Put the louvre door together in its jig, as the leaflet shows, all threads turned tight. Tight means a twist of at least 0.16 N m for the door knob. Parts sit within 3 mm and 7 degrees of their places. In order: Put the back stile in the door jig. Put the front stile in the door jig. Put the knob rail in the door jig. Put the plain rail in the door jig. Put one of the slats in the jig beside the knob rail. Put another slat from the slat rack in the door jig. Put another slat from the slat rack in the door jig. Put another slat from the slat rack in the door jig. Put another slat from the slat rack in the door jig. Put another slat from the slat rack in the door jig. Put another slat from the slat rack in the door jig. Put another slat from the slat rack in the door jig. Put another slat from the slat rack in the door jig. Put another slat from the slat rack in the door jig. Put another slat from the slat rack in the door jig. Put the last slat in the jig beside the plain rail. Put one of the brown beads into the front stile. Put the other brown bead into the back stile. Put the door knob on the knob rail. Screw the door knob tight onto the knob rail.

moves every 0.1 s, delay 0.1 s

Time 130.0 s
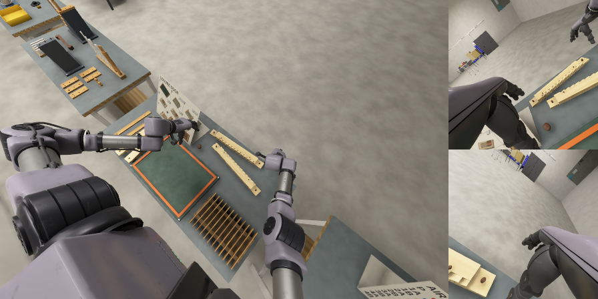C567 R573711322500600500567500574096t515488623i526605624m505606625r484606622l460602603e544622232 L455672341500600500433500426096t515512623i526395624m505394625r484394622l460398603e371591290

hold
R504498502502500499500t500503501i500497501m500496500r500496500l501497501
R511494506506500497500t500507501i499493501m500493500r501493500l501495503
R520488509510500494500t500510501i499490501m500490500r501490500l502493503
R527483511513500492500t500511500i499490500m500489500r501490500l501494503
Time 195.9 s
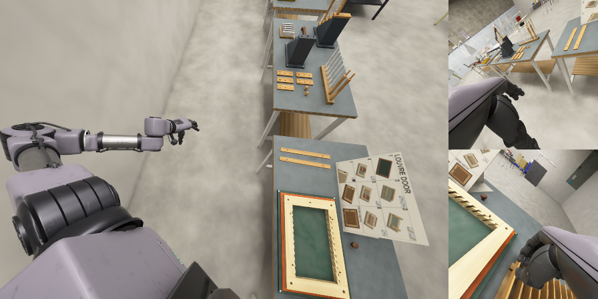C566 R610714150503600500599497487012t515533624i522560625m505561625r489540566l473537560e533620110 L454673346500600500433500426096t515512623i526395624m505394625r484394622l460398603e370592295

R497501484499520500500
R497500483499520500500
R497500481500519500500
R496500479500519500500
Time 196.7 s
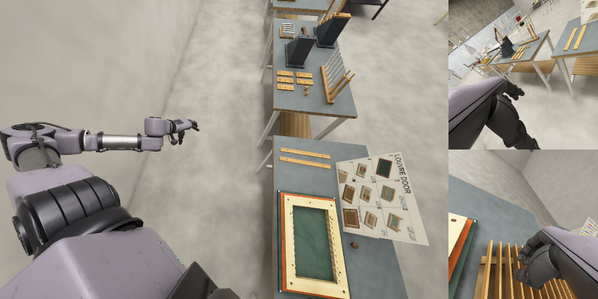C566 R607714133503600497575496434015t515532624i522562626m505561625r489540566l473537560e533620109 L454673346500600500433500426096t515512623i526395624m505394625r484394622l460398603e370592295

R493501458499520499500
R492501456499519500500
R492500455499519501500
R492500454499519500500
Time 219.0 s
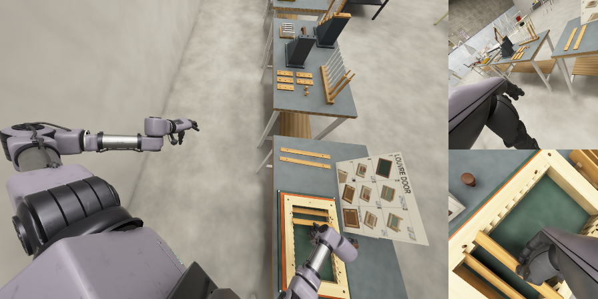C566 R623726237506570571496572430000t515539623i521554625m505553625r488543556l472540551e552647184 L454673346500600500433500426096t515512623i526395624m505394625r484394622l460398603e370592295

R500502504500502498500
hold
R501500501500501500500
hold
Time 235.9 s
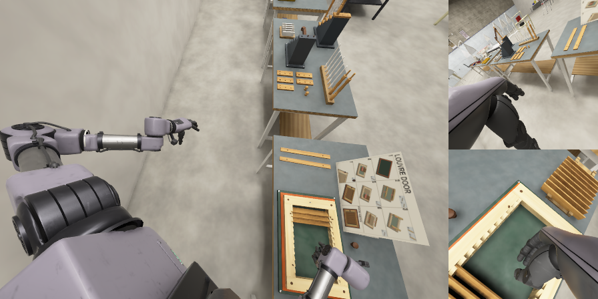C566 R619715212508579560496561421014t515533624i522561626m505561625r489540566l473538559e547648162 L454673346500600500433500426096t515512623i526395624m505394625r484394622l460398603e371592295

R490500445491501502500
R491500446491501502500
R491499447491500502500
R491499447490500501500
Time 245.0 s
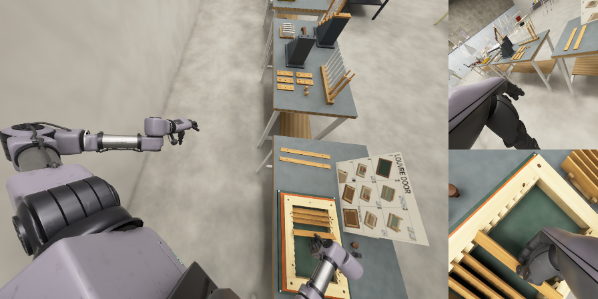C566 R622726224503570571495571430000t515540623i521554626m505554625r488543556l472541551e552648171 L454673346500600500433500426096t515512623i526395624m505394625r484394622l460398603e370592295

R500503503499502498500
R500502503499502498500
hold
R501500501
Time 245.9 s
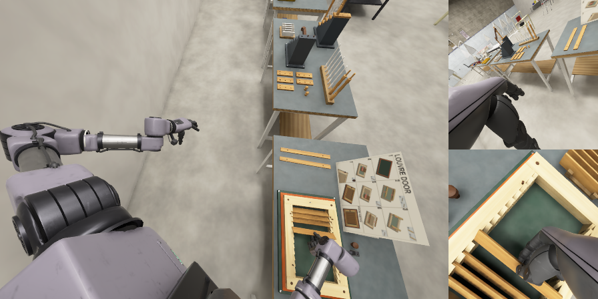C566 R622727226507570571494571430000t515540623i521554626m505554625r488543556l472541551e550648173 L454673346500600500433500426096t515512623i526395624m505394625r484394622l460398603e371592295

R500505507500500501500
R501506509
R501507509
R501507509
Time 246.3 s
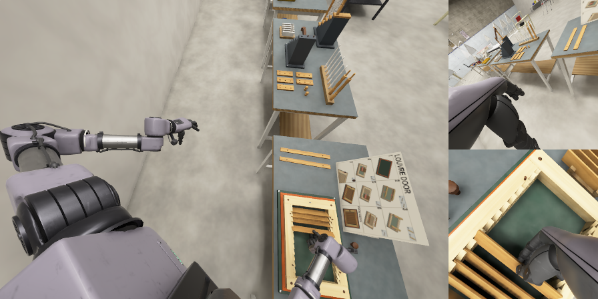C566 R622729228507570571494571430000t515540623i521554626m505554625r488543556l472541551e551648177 L454673346500600500433500426096t515512623i526395624m505394625r484394622l460398603e371592295

R501506509
R500505506
R500504504t504520492i499486494m500490495
R500502502t501507497i500495498m500496498
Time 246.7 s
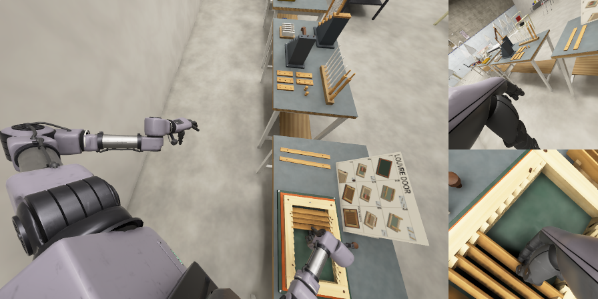C566 R622731232507570571494571430000t515540623i521554626m505554625r488543556l472541551e552648181 L454673346500600500433500426096t515512623i526395624m505394625r484394622l460398603e370592295

Rt500499500i500501500m500501500
hold
Ri500501500m500501500
Rt500500499
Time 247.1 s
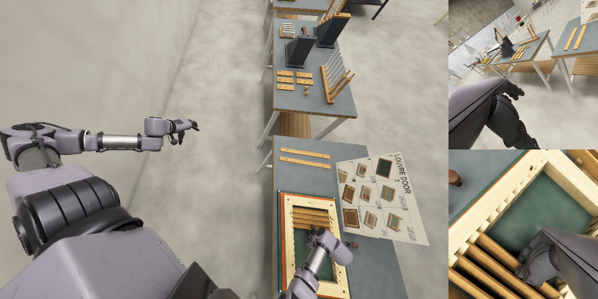C566 R622732233507570571494571430003t515537624i521556626m505556625r488543556l472541551e553647182 L454673346500600500433500426096t515512623i526395624m505394625r484394622l460398603e370592295

Rt500498500i500503500m500503500
Rt500496499i500504499m500504499
Rt500496500
Ri500503500r500498504l500498503
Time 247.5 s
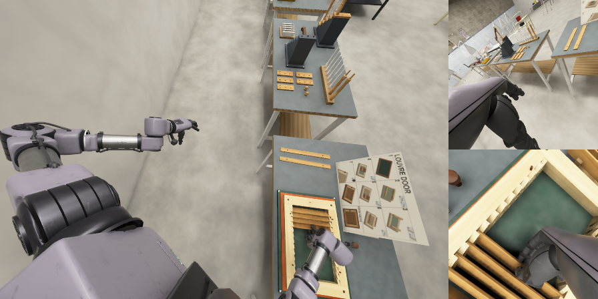C566 R622732233507570571494571430008t515536623i521558626m505558625r488543556l472541551e553647182 L454673346500600500433500426096t515512623i526395624m505394625r484394622l460398603e370592295

R500498499t500499501r500499505l501497505
R500490492m500501501r500499505l501498506
R499480485t500499501r500499507l500498506
R497468480m500501501r500499505l500500504
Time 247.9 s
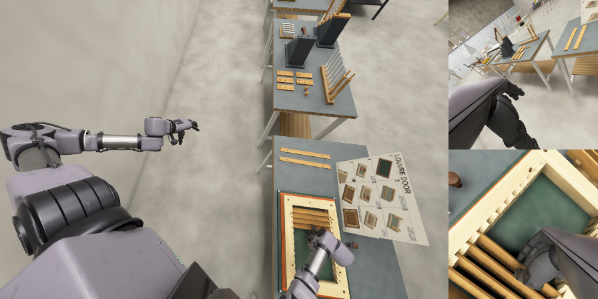C566 R622730231507570571494571430013t515533624i522561626m505560625r488541561l473538555e552648180 L454673347500600500433500426096t515512623i526395624m505394625r484394622l460398603e371592295

R497460477498500500500r500499504
R495471466495500501500
R492486454492500502500
R490496448490500502500
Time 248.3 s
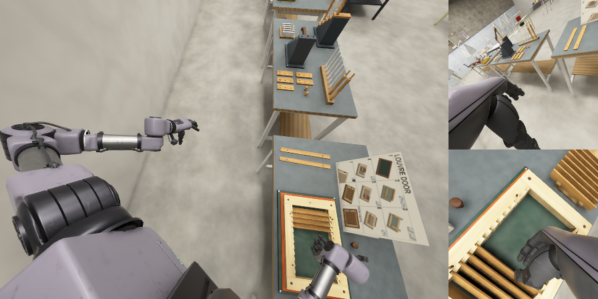C566 R621717222507572569494569428014t515532624i522561626m505561626r489540566l473538559e549648164 L454673346500600500433500426096t515512623i526395624m505394625r484394622l460398603e371592295

R490498446490500501500
R490499447490500501500
R491500447490500502500
R491500448490500502500
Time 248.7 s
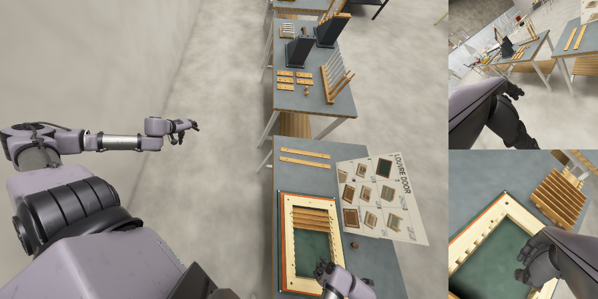C566 R616715196506583556492556418014t515532624i522561626m505561626r489540566l473538559e548644146 L454673346500600500433500426096t515512623i526395624m505394625r484394622l460398603e371592295

R491499446489501501500
R490499446489501501500
R490499447490500502500
R491499447490500502500
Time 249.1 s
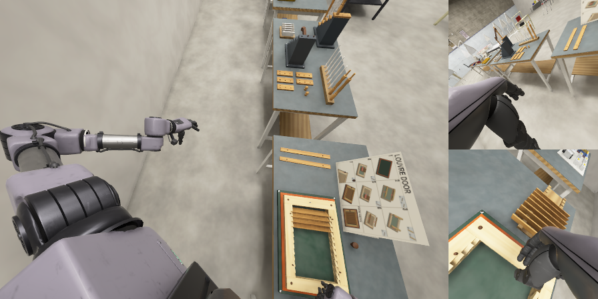C566 R612715173505591542490542410014t515532624i522561626m505561626r489540566l473538559e548636131 L454673346500600500433500426096t515512623i526395624m505394625r484394622l460398603e371592295

R491500448490500501500
R490500448490501501500
R490500447489501501500
R491499448489500501500
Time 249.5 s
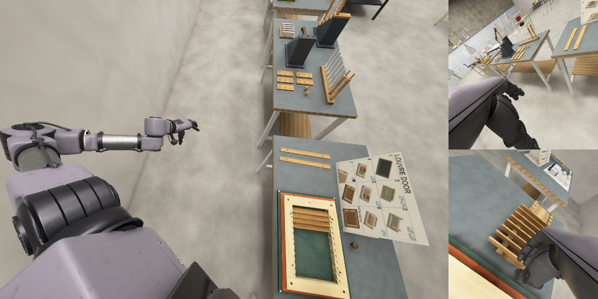C566 R608715149503596528489528405014t515532624i522561626m505561626r489540566l473538559e548625118 L454673346500600500433500426096t515512623i526395624m505394625r484394622l460398603e371592295

R490500447489500502500
R491500447490501502500
R491500448490501501500
R490500447489500501500
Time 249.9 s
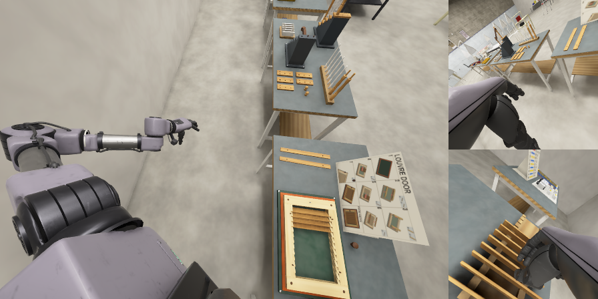C566 R604715125501599513488513402014t515532624i522561626m505561626r489540566l473538559e549616111 L454673346500600500433500426096t515512623i526395624m505394625r484394622l460398603e371592295

R490501448489500501500
R491510454491501501500
R493520461492501501500
R495525478495500500500
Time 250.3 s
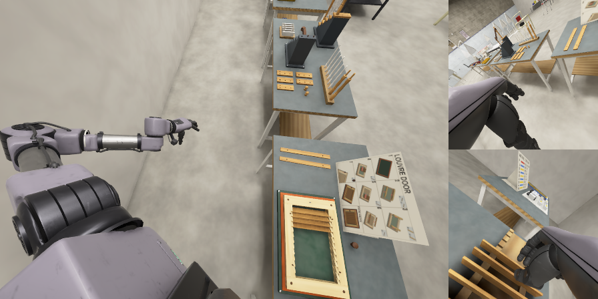C566 R600717102500600498487498401014t515532624i522561626m505561626r489540566l473538559e547614108 L454673346500600500433500426096t515512623i526395624m505394625r484394622l460398603e370592295

R498524491
R500515499
hold
hold
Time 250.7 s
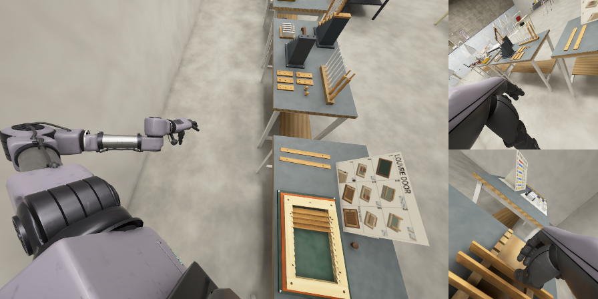C566 R599726096499600493487493401014t515532624i522561626m505561626r489540566l473538559e543624115 L454673346500600500433500426096t515512623i526395624m505394625r484394622l460398603e371592295

hold
R500508501
R500516501
R499517501
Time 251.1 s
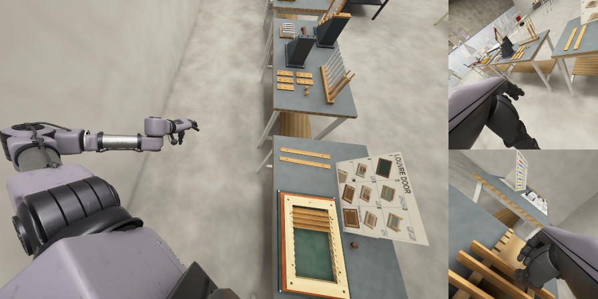C566 R599727096500600493487493401014t515532624i522561626m505561626r489540566l473538559e542625116 L454673346500600500433500426096t515512623i526395624m505394625r484394622l460398603e370592295

R500512500500500500500
R500506499
hold
R500500500
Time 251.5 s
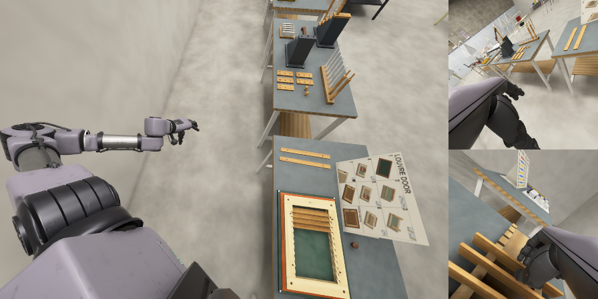C566 R599733096499600494487494401014t515532624i522561626m505561626r489540566l473538559e542630121 L454673346500600500433500426096t515512623i526395624m505394625r484394622l460398603e370592295

Rt500504500i500496500m500496500
Rt500505500i499494500m500494500
Rt500505500i499494500
Rt500505500i499494500m500494500
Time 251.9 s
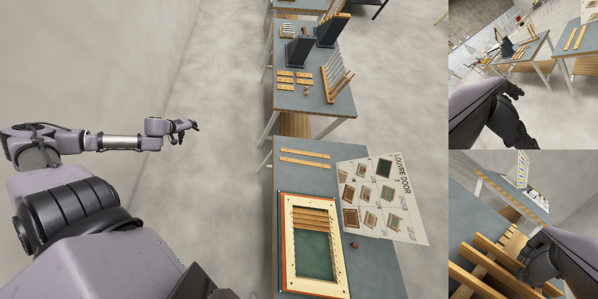C566 R599733096499600493487493401008t515535624i521558626m505558626r489540566l473538559e542630121 L454673346500600500433500426096t515512623i526395624m505394625r484394622l460398603e370592295

Rt500505500i499494500m500494500
Rt501506498i500496498m500497498
Rt502518493i499491496m500493495r500500497l500500498
Rt504529486i499487493m500488492
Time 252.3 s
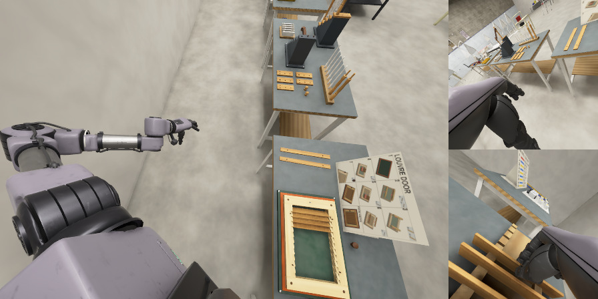C566 R599733096499600493487493401002t515537625i521554626m505554626r489540566l473538559e542630121 L454673346500600500433500426096t515512623i526395624m505394625r484394622l460398603e370592295

R501494500t504530485i499485493m500486492r500500497l500500497
R501482499i499483492m500485492r500500497
R501470500r500500497l500500498
R501462503501500500500r500500497l500500498
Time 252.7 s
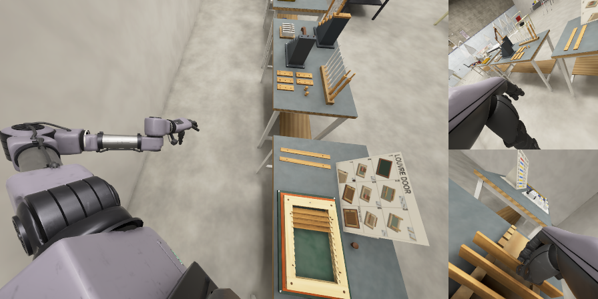C566 R599729096500600493487493401000t514540624i521554625m505554625r489540563l473538556e542627118 L454673347500600500433500426096t515512623i526395624m505394625r484394622l460398603e371592295

R502466515504500500500r500500497l500500498
R505478531507500500500
R508490545510500500500t505528487r500501497l500501498
R509496550512500500500
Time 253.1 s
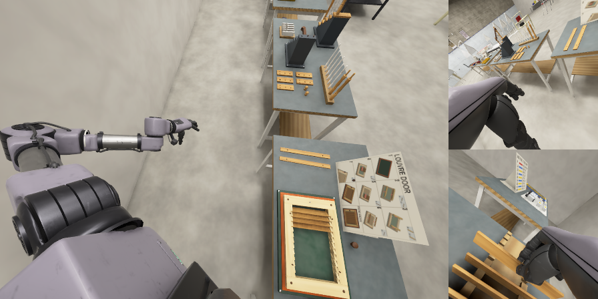C566 R600716103501600498488498401000t514540624i521554625m505554625r489540559l473538554e547613107 L454673346500600500433500426096t515512623i526395624m505394625r484394622l460398603e370592295

R509499550512500500500
R510500551512500499500r500501499l500501498
R510501552512500499500
R509500551511500499500
